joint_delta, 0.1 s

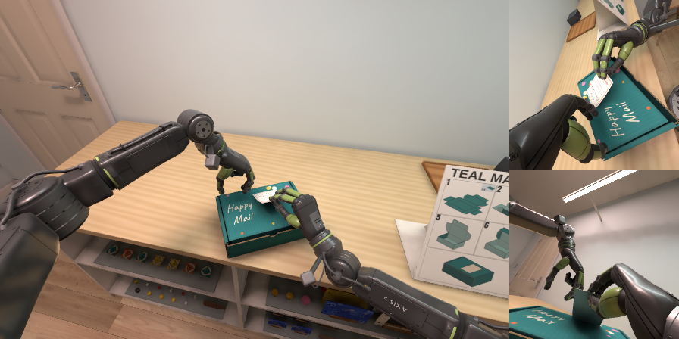R joints 23 41 -58 103 -109 -31 164, 503 -57 984, 67 68 -30, 39 1 92, 0, tips 16 45 122, 23 55 126, 6 54 125, -10 43 56, -22 42 51. L joints 76 24 -73 75 85 -72 -24, 551 59 981, -6 16 -98, -32 93 17, 51, tips 15 -14 124, 24 -80 125, 6 -79 125, -10 -40 66, -22 -39 60. Torso joints 470. Base. Head 0 41. Camera 108 0 1446, 75 0 -66, 0 -100 0

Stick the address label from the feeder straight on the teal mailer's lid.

R486507504509517514484500t501514494i498491497m500492496r500500500l500500500 L501474497479492504505499t500500499i500501500m500500500r500500500l500500499 B500500500 E501500
